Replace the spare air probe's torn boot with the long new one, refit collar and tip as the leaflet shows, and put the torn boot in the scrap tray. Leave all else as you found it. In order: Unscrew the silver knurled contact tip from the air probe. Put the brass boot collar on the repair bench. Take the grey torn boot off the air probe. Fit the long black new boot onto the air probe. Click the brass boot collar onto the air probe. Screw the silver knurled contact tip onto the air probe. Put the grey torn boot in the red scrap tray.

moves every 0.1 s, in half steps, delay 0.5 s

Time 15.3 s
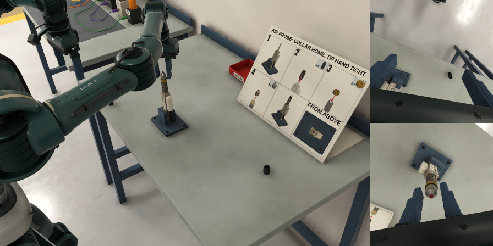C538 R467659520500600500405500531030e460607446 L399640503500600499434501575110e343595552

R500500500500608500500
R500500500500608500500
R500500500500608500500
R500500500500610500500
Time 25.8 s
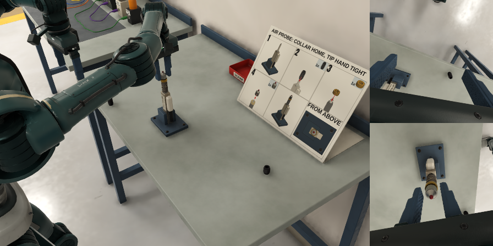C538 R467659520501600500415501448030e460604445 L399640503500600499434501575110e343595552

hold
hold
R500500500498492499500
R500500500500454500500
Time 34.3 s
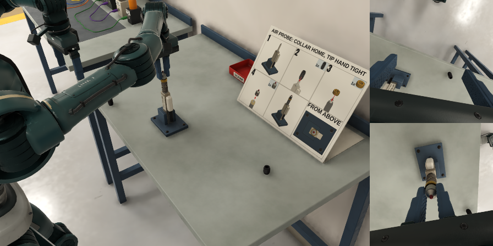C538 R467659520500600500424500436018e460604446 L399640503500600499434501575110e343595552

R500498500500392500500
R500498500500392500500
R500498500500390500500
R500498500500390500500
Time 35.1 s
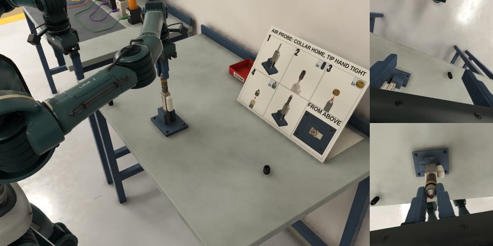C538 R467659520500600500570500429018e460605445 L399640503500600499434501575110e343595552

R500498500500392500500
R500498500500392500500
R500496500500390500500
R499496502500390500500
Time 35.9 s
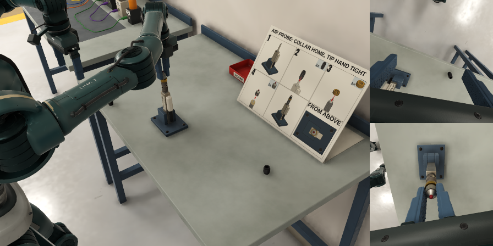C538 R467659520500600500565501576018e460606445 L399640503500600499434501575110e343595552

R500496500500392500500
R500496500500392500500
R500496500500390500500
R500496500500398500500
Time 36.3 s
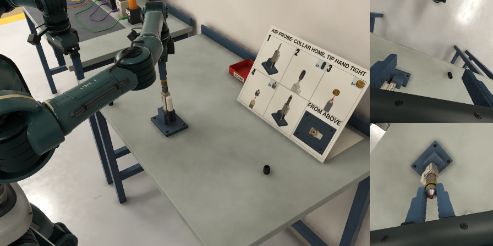C538 R467659520500600499489501599018e460607446 L399640503500600499434501575110e343595552

R500496500500438500500
R500496500500478500500
hold
hold
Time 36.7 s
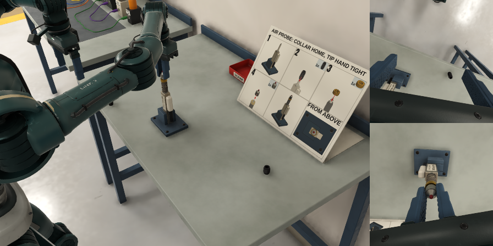C538 R467659520500600500419501559018e460607446 L399640503500600499434501575110e343595552

R500498500
R500500500500500500515
R500500500500500500512
R498500499
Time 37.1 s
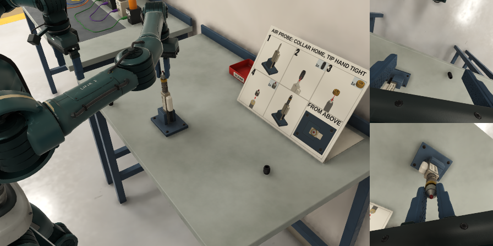C538 R467659520500600500403500524018e460607446 L399640503500600499434501575110e343595552

hold
R500500500500508500500
R500502500500546500500
R500502500500586500500
R500500500500606500500
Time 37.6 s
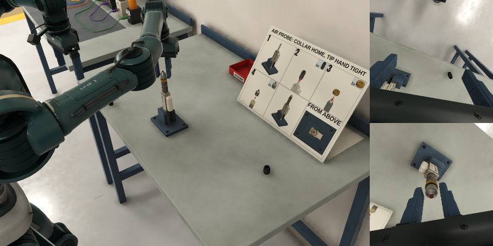C538 R467659520501600500403501524030e460607446 L399640503500600499434501575110e343595552

R500500500500610500500
R500500500500608500500
R500500500500608500500
R500500500500608500500
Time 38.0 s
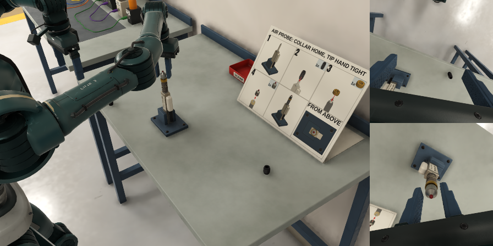C538 R467659520501600500408501538030e460607446 L399640503500600499434501575110e343595552

R498500499500610500500
R500500500500610500500
R500500500500608500500
R500500500500608500500
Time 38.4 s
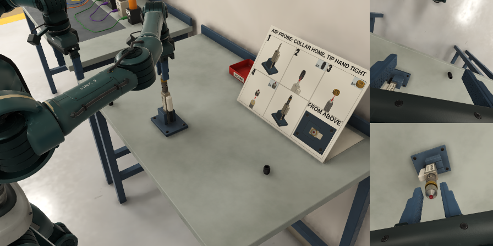C538 R467659520500600499464501593030e460607446 L399640503500600499434501575110e343595552

R500500500500610500500
R500500500500610500500
R500500500501608498500
R500500500501608498500
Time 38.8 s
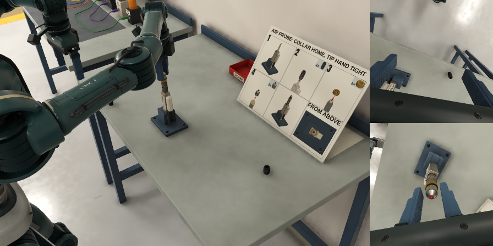C538 R467659520500600499544501590030e460607446 L399640503500600499434501575110e343595552

R500500500500608500500
R500500500500608500500
R500500500500610500500
R500500500500610500500
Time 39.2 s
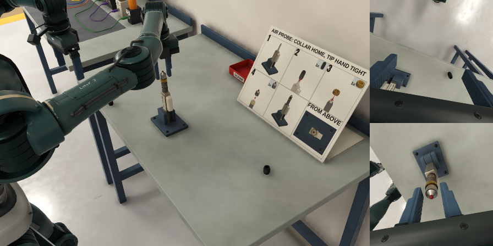C538 R467659521499600499596501528030e460606446 L399640503500600499434501575110e343595552

R500500500500608500500e499492502
R500500500500608500500
R500498500500610500500
R500500500500610500500
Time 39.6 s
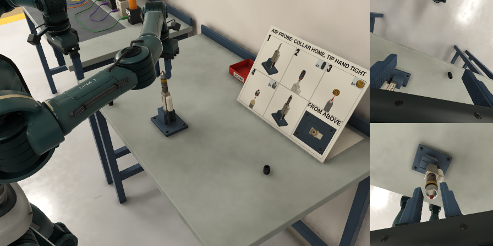C538 R467659521500600500586500449030e460606446 L399640503500600499434501575110e343595552

R500500500500608500500
R500500500500608500500
R500500500500608500500
R500500500500608500500
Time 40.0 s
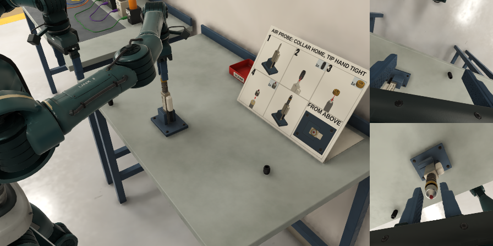C538 R467659520500600500521500402030e460605446 L399640503500600499434501575110e343595552

R500500500500602500500
R500500500500564500500
R500500500500522500500
hold
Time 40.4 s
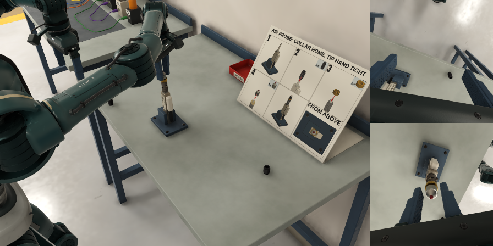C538 R467659520500600500442501418030e460604445 L399640503500600499434501575110e343595552

R500500500500500500470
hold
hold
hold
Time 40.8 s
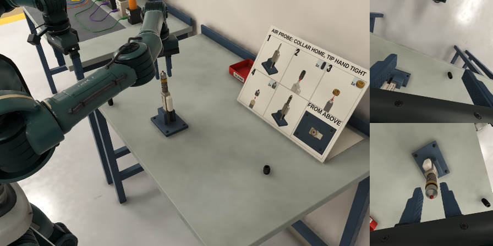C538 R467659520501600500404501473030e460604446 L399640503500600499434501575110e343595552

R500500500500492500500
R500500500500454500500
R500500500500412500500
R500500500500394500500
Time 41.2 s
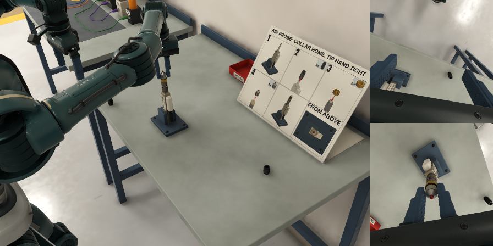C538 R467659520501600500403501474019e460604446 L399640503500600499434501575110e343595552

R500500500500392500500
R500500500500392500500
R500500500500392500500
R500500500500390500500
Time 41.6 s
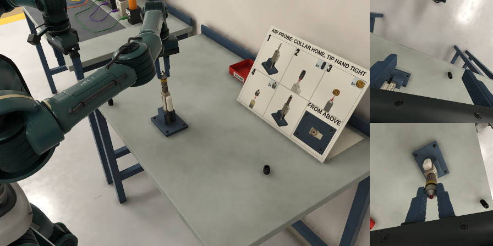C538 R467659520501600500408501460018e460604445 L399640503500600499434501575110e343595552

R500498500500390500500
R500498500500392500500
R500498500500392500500
R500498500500390500500
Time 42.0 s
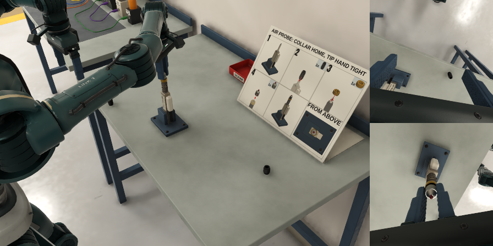C538 R467659520500600501465501406018e460605445 L399640503500600499434501575110e343595552

R500498500500390500500
R499500502500392500500
R499500502500392500500
R500500500500390500500
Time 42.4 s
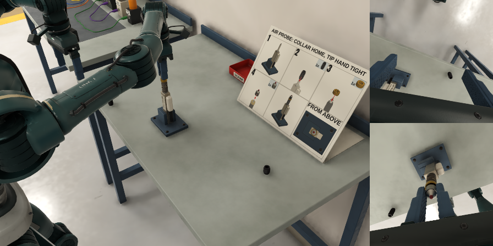C538 R467659520500600501545501411018e460605445 L399640503500600499434501575110e343595552

R500500500500390500500
R500500500500392500500
R500498500500392500500
R500498500500392500500
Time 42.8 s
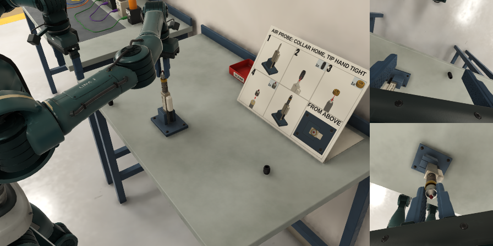C538 R467659521499600500596501473018e460606446 L399640503500600499434501575110e343595552

R500500500500392500500
R500500500500390500500
R500500500500390500500
R500500500500392500500
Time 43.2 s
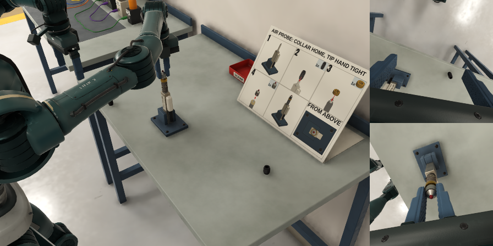C538 R467659521500600500585500552018e460606446 L399640503500600499434501575110e343595552

R500500500500392500500
R500498500500390500500
R500498500500390500500
R500500500500392500500
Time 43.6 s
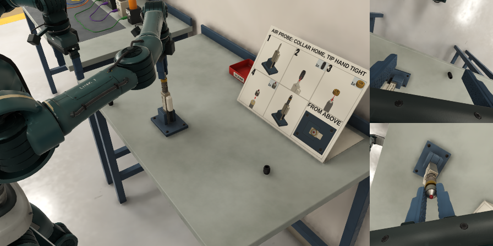C538 R467658520500600500519500598018e460606446 L399640503500600499434501575110e343595552

R500500500500400500500
R500500500498436499500
hold
R500498500
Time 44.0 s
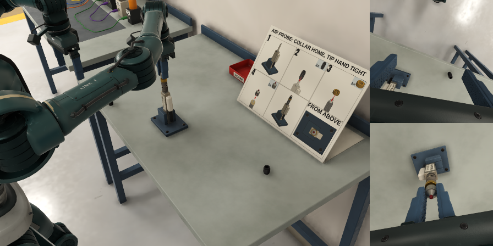C538 R467658520500600500441500581018e460607445 L399640503500600499434501575110e343595552

hold
hold
hold
R500496500
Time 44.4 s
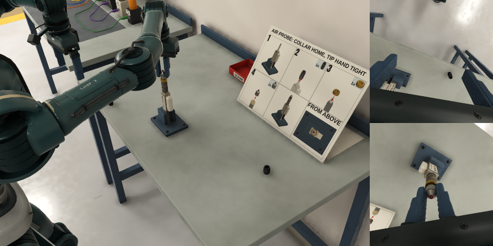C538 R467658520500600500403500526018e460607446 L399640503500600499434501575110e343595552

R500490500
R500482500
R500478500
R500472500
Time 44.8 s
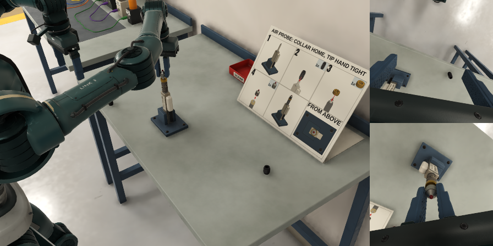C538 R467658520501600500403501524018e460607446 L399640503500600499434501575110e343595552

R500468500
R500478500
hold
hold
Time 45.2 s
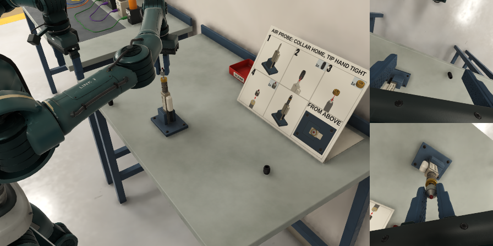C538 R467655520501600500403501525018e459606446 L399640503500600499434501575110e343595552

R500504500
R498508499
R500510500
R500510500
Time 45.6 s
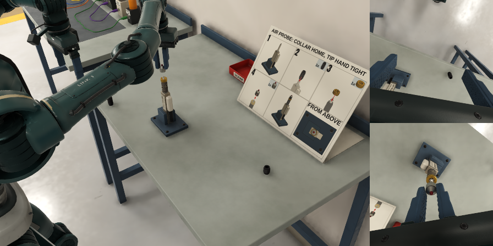C538 R467650520501600500403501525018e459603446 L399640503500600499434501575110e343595552

R500512500
R500510500
R500508500
R500506500
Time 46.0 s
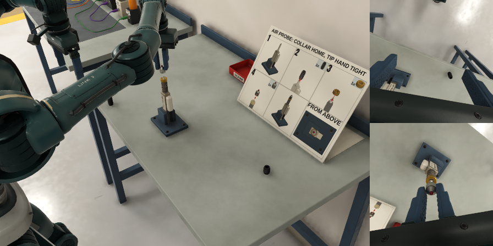C538 R467651520501600500403501524017e459603446 L399640503500600499434501575110e343595552

R500506500
R500506500
R500506500
R500504500
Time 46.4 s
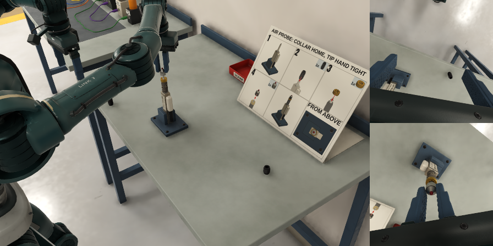C538 R467654520501600500403501525017e459604446 L399640503500600499434501575110e343595552

R500502500
hold
hold
R500502500
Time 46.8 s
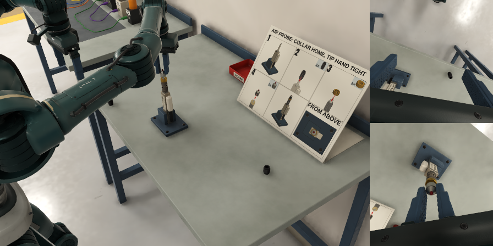C538 R467655520501600500403501525017e459605446 L399640503500600499434501575110e343595552

R500504500500500500515
R500504500500500500512
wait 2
R500500500500502500500
R500500500500516500500
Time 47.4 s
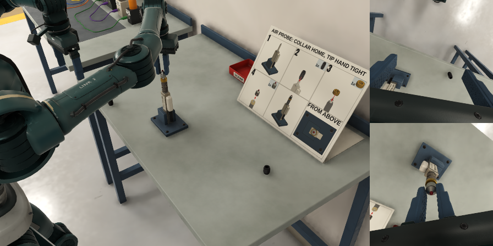C538 R467656520501600500403501525017e459605446 L399640503500600499434501575110e343595552

R500502500500530500500
R500504500500536500500
R500504500500538500500
R500504500500540500500
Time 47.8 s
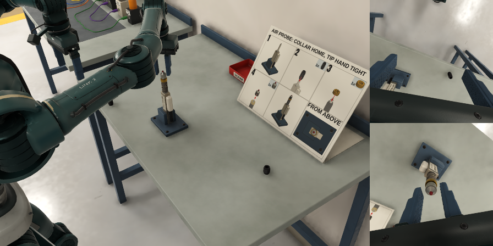C538 R467656520501600500403501525029e459606446 L399640503500600499434501575110e343595552

R500504500500540500500
R500504500500538500500
R500504500500538500500
R500504500500538500500
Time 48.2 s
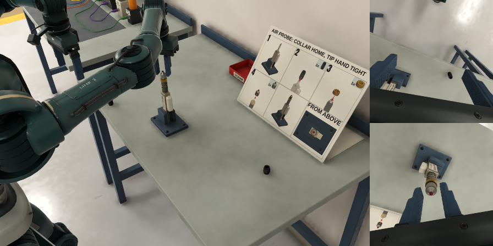C538 R467657520501600500409501542029e460606446 L399640503500600499434501575110e343595552

R500504500500538500500
R500504500500538500500
R500504500500538500500
R500504500500538500500
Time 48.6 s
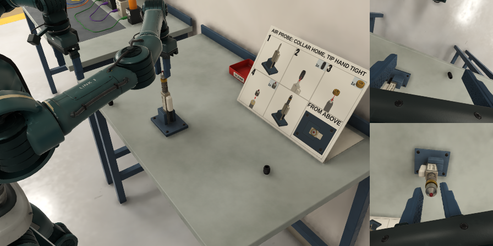C538 R467657520500600499426501567029e460606446 L399640503500600499434501575110e343595552

R500502500500534500500
R500502500500522500500
hold
hold
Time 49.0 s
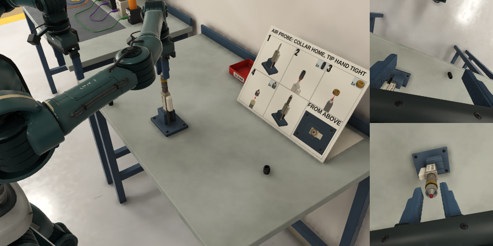C538 R467658520500600499449501586029e460607446 L399640503500600499434501575110e343595552

R500498500501498498471
hold
R500500500500500500500
hold
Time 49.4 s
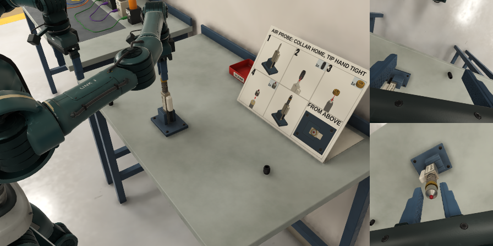C538 R467659520500600499471501596029e460607446 L399640503500600499434501575110e343595552

R500500500500498500500
R500500500500486500500
R500498500500474500500
R500496500500468500500
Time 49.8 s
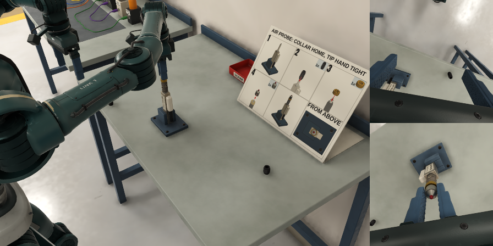C538 R467659520501600500471501596019e460607445 L399640503500600499434501575110e343595552

R500496500500464500500
R500494500500464500500
R500494500500466500500
R500492500500466500500
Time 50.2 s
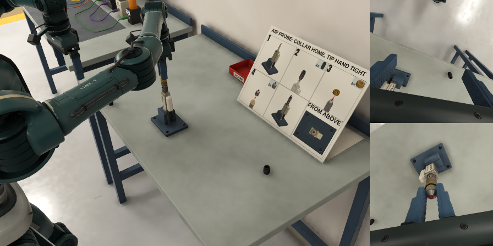C538 R467659520501600500467501594018e460607445 L399640503500600499434501575110e343595552

R500496500500468500500
R500498500500468500500
R500498500500470500500
R500498500500482500500
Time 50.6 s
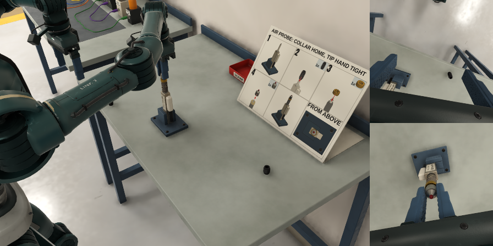C538 R467659520500600500445501583018e460607445 L399640503500600499434501575110e343595552

hold
hold
R500500500500492500500
R500498500500484500500
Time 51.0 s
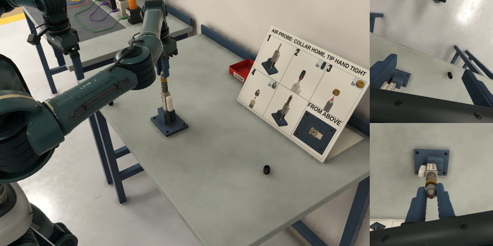C538 R467658520501600500425501567018e460606445 L399640503500600499434501575110e343595552

R500496500500482500500
R500496500500484500500
R500496500500484500500
R500496500500482500500
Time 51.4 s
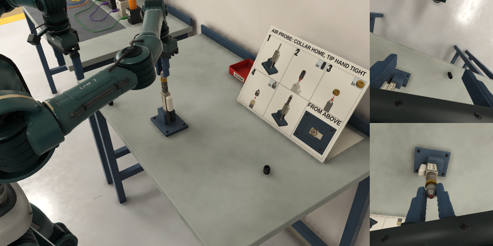C538 R467657520501600500420501560018e460606446 L399640503500600499434501575110e343595552

R500496500500482500500
R500496500500482500500
R500494500500484500500
R500494500500484500500
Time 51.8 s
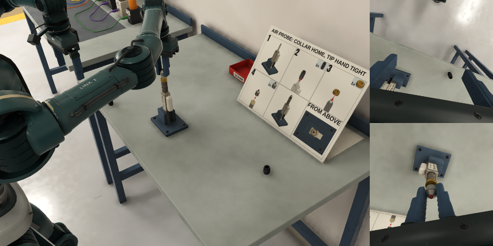C538 R467657520501600500413500550018e460606446 L399640503500600499434501575110e343595552

R500496500500482500500
R500498500500484500500
R500498500500490500500
hold
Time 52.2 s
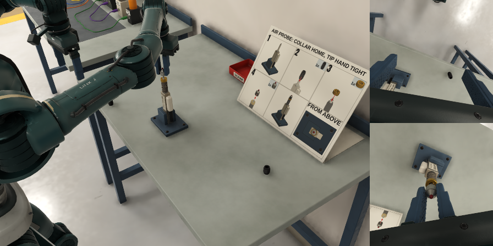C538 R467656520501600500407500538018e460606446 L399640503500600499434501575110e343595552

hold
hold
R500498500
R500496500
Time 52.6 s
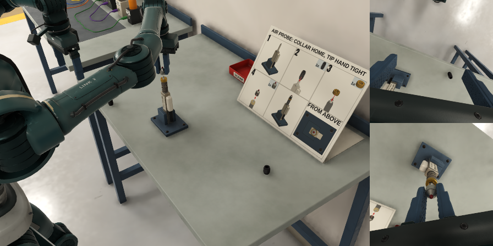C538 R467655520501600500403500526018e460605446 L399640503500600499434501575110e343595552

R500494500
R500492500
R500490500
R498490499
R502488494
